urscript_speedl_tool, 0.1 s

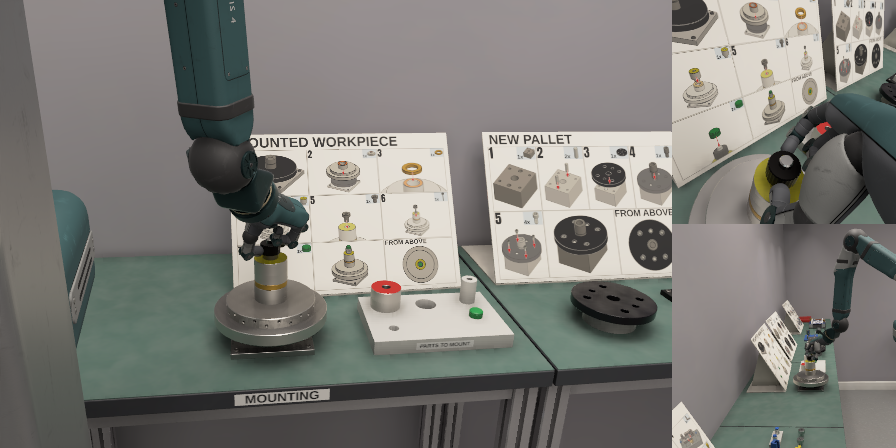R -91 341 794, -25 89 38, 83 0 56, 17, tips 12 25 107, 21 69 109, 6 45 63. Camera 483, 1 35 94, 100 -3 0

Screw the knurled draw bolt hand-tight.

speedl(in_tool([-0.006, 0.002, -0.003, 0.17, -0.51, -0.41]), a=5)
rq_move(187)
set_thumb([0.016, 0.002, -0.001])
set_index([-0.013, -0.002, -0.006])
set_middle([0.000, 0.000, 0.026])
